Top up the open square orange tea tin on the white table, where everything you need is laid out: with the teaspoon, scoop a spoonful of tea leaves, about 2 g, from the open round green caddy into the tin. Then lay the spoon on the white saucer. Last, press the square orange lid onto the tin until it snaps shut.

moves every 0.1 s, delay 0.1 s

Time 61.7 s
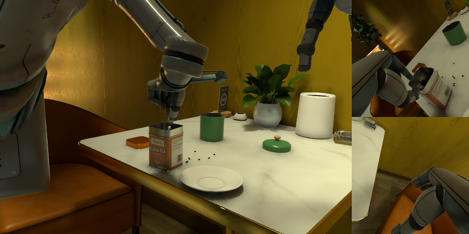C512 R559505358500600501595499531093t515490622i521603619m504605623r487605619l472602598e501475271 L497541432490595530534531411003t515468621i515435622m506465585r492469577l482468569e452459441

L500503508491484497500i500499500l500500501
L499504508492486497500t500494498i501505499m500500498r500501498l501500499
L499506505495491498500t500499500i500501500m500500501r499500500l500500501
L500507502t500496499i500505499m500500499r500500499l501500500
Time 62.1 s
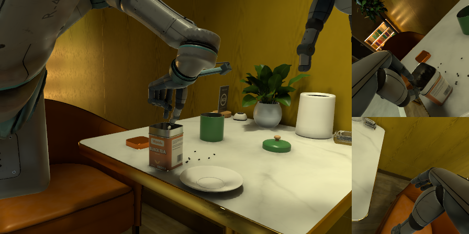C512 R559505358500600501595499531093t515490622i521603619m504605623r487605619l472602598e501475271 L496543435490598515555518419001t515466621i516437622m506464586r492469577l482468569e450464448

L500507501499499500500t500495498i500506499m500502496r500501496l501501497
L499506501i501506499
L499504501t500496499i500505499m500502496r500501496l502501496
Lt499506502i499495501m500498504r500499503l500499502
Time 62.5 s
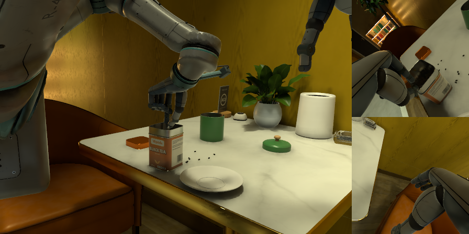C512 R559505358500600501595499531093t515490622i521603619m504605623r487605619l472602598e501475271 L496546436490599514556517419000t515461620i516442621m506466582r492470574l482469567e451465450

Lr500499503
Lt500506502l500499502
Lr500500501l500499502
hold
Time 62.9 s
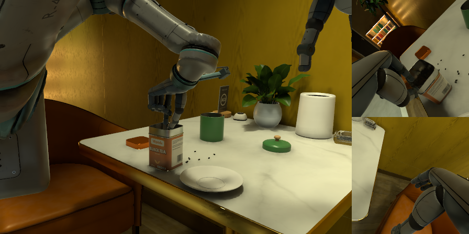C512 R559505358500600501595499531093t515490622i521603619m504605623r487605619l472602598e501475271 L496546436490599514556517419002t515467622i516437622m506464587r492469577l482468568e451465450

hold
Ll500500501
Ll500500501
hold
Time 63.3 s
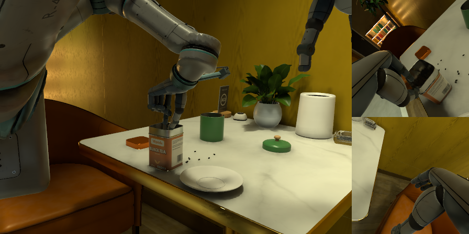C512 R559505358500600501595499531093t515490622i521603619m504605623r487605619l472602598e501475271 L496546436490599514556517419003t515468622i516437622m506463587r492469578l482468570e451465450

hold
hold
hold
hold
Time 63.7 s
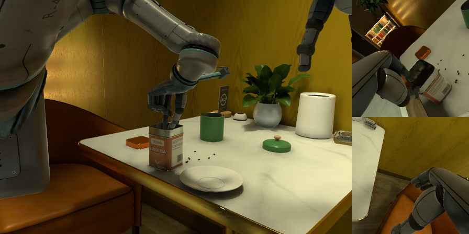C512 R559505358500600501595499531093t515490622i521603619m504605623r487605619l472602598e501475271 L496546436490599514556517419003t515468622i516437622m506463587r492469578l482468570e451465450

hold
hold
hold
hold
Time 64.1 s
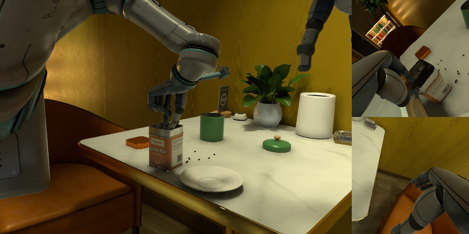C512 R559505358500600501595499531093t515490622i521603619m504605623r487605619l472602598e501475271 L496546436490599514556517419003t515468622i516437622m506463587r492469578l482468570e451465450

L499500501
L498500503
L497500505
L497500506
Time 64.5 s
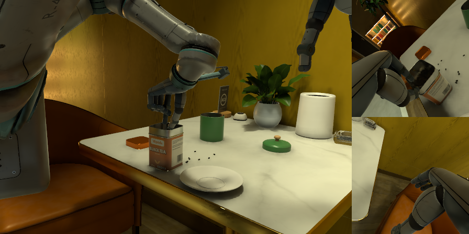C512 R559505358500600501595499531093t515490622i521603619m504605623r487605619l472602598e501475271 L496546437490599514556517419003t515468622i516437622m506463587r492469578l482468570e450465450

L497501506
L498501507
L498501507
L497501507
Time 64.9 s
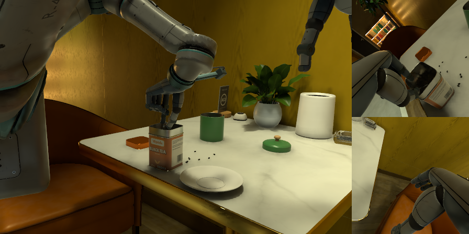C512 R559505358500600501595499531093t515490622i521603619m504605623r487605619l472602598e501475271 L494546440490599514556517419003t515468622i516437622m506463587r492469578l482468570e448465452

L497501506
L498501504
L499500502
L500500501
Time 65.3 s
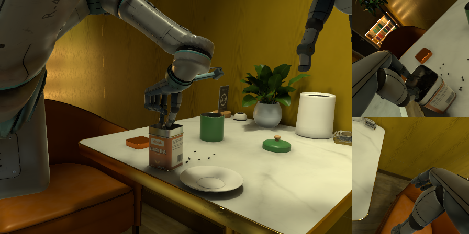C512 R559505358500600501595499531093t515490622i521603619m504605623r487605619l472602598e501475271 L493547442490599514556517419003t515468622i516437622m506463587r492469578l482468570e447465453

hold
hold
hold
hold
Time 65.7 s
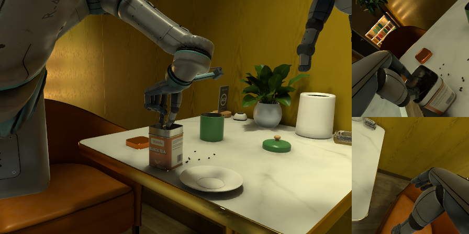C512 R559505358500600501595499531093t515490622i521603619m504605623r487605619l472602598e501475271 L493547442490599514556517419003t515468622i516437622m506463587r492469578l482468570e447465453

hold
hold
hold
hold
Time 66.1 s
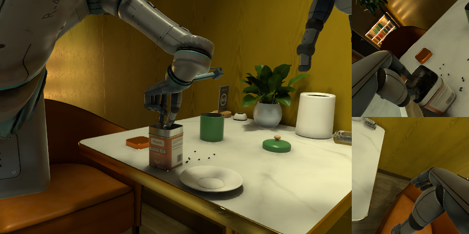C512 R559505358500600501595499531093t515490622i521603619m504605623r487605619l472602598e501475271 L493547442490599514556517419003t515468622i516437622m506463587r492469578l482468570e447465453

hold
hold
hold
hold
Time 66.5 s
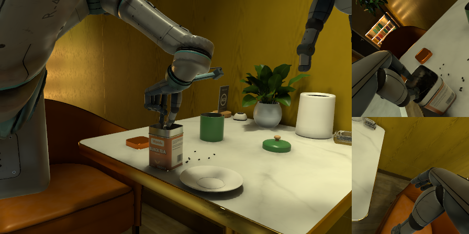C512 R559505358500600501595499531093t515490622i521603619m504605623r487605619l472602598e501475271 L493547442490599514556517419003t515468622i516437622m506463587r492469578l482468570e447465453

hold
hold
hold
hold
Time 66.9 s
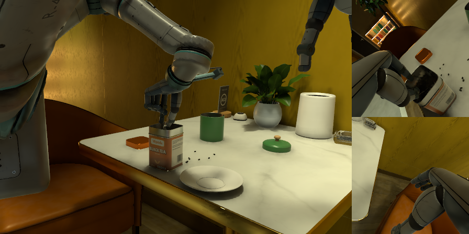C512 R559505358500600501595499531093t515490622i521603619m504605623r487605619l472602598e501475271 L493547442490599514556517419003t515468622i516437622m506463587r492469578l482468570e447465453

hold
hold
hold
hold
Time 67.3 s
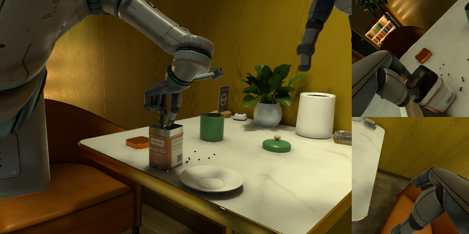C512 R559505358500600501595499531093t515490622i521603619m504605623r487605619l472602598e501475271 L493547442490599514556517419003t515468622i516437622m506463587r492469578l482468570e447465453

hold
hold
hold
hold
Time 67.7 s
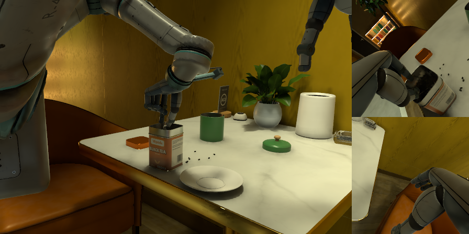C512 R559505358500600501595499531093t515490622i521603619m504605623r487605619l472602598e501475271 L493547442490599514556517419003t515468622i516437622m506463587r492469578l482468570e447465453

hold
hold
hold
hold
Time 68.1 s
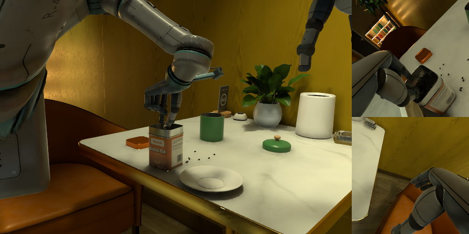C512 R559505358500600501595499531093t515490622i521603619m504605623r487605619l472602598e501475271 L493547442490599514556517419003t515468622i516437622m506463587r492469578l482468570e447465453

hold
hold
hold
hold
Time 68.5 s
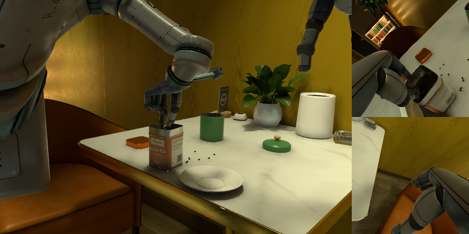C512 R559505358500600501595499531093t515490622i521603619m504605623r487605619l472602598e501475271 L493547442490599514556517419003t515468622i516437622m506463587r492469578l482468570e447465453

hold
hold
hold
L502499498501499500500
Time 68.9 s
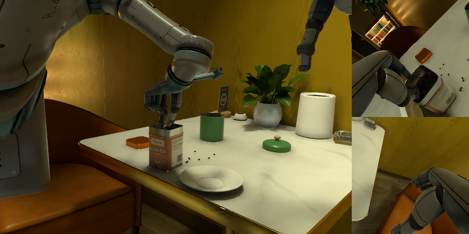C512 R559505358500600501595499531093t515490622i521603619m504605623r487605619l472602598e501475271 L493547442490599514556517419003t515468622i516437622m506463587r492469578l482468570e447465453

L503498497501498500500
L505498495500498500500
L506498494500498500500
L507499494
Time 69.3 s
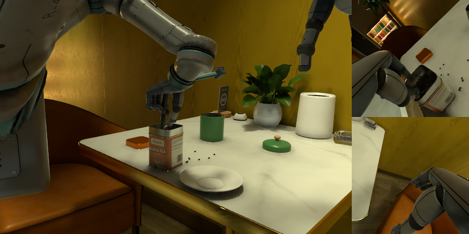C512 R559505358500600501595499531093t515490622i521603619m504605623r487605619l472602598e501475271 L495546440489598514559518421003t515468622i516437622m506463587r492469578l482468570e449465451

L507500494
L504500493
L501500492
L500500493
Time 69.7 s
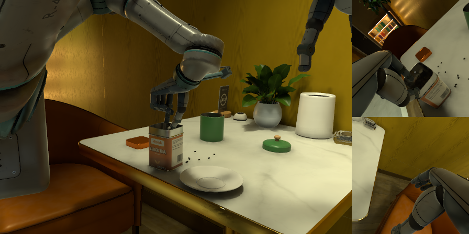C512 R559505358500600501595499531093t515490622i521603619m504605623r487605619l472602598e501475271 L497546437489598514559518421003t515468622i516437622m506463587r492469578l482468570e452465449

L500501495
hold
L500500499
hold
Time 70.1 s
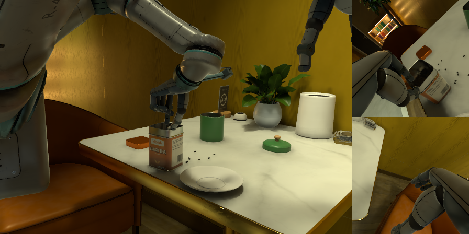C512 R559505358500600501595499531093t515490622i521603619m504605623r487605619l472602598e501475271 L497546436489598514559518421003t515468622i516437622m506463587r492469578l482468570e452466448

hold
hold
hold
hold
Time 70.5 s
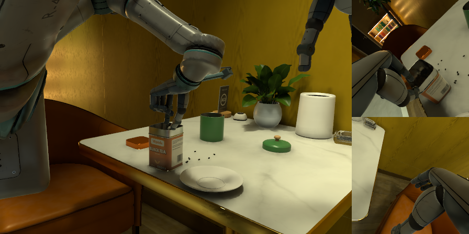C512 R559505358500600501595499531093t515490622i521603619m504605623r487605619l472602598e501475271 L497546435489598514559518421003t515468622i516437622m506463587r492469578l482468570e452466448

hold
hold
hold
hold
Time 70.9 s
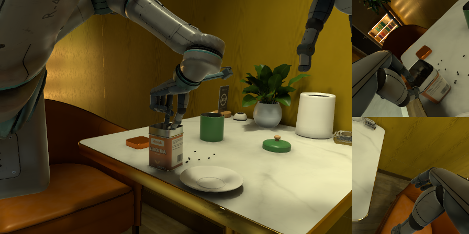C512 R559505358500600501595499531093t515490622i521603619m504605623r487605619l472602598e501475271 L497546435489598514559518421003t515468622i516437622m506463587r492469578l482468570e452466448

hold
L498501499500498499500
L496501499500496499500
L496501499499496500500
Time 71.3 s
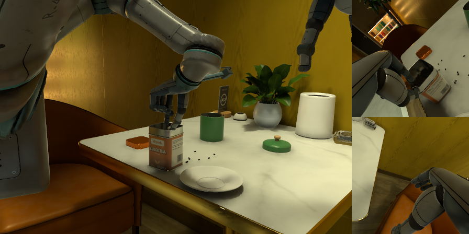C512 R559505358500600501595499531093t515490622i521603619m504605623r487605619l472602598e501475271 L497546435490598514561517423003t515468622i516437622m506463587r492469578l482468570e452466449

L496501499499496500500
L495501501
L495500502
L495498503
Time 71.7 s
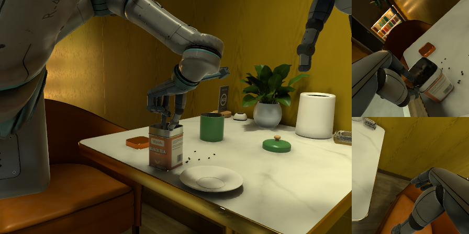C512 R559505358500600501595499531093t515490622i521603619m504605623r487605619l472602598e501475271 L495546435489599513564517425003t515468622i516437622m506463587r492469578l482468570e451466450

L495498504
L495499505
L495500505e495502506
L495500506
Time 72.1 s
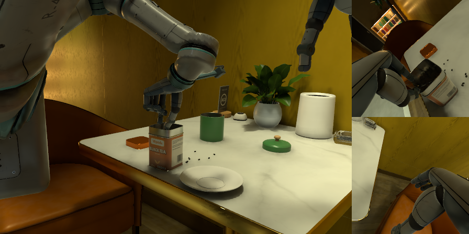C512 R559505358500600501595499531093t515490622i521603619m504605623r487605619l472602598e501475271 L492546437489599513564517425003t515468622i516437622m506463587r492469578l482468570e449466452

L494500506
L494500505
L494500504
L494500505
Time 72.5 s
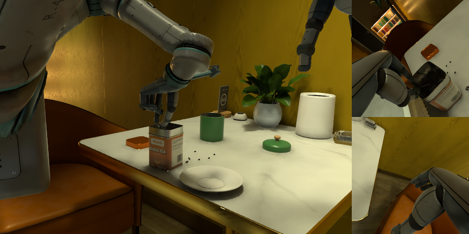C512 R559505358500600501595499531093t515490622i521603619m504605623r487605619l472602598e501475271 L490546439489599513564517425003t515468622i516437622m506463587r492469578l482468570e446466454

L494500505
L495500504
L496500504
L497500502
